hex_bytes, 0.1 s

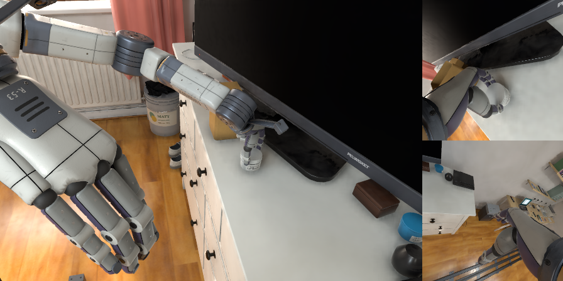R -105 247 208, 0 100 0, 93 0 -38, 96, tips 15 -12 123, 21 106 124, 4 106 125, -13 107 122, -28 104 102. L 127 590 725, 1 100 0, -44 1 -90, 52, tips 16 -12 124, 24 -79 125, 6 -78 125, -10 -43 56, -22 -42 51. Camera 634, 2 60 80, 100 -3 0

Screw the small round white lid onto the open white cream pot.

7FF8008008008008010008008008008008008008008008008008008008008008008018018007FE7FFA3C9D5800800800800800800800800800800800800800800800
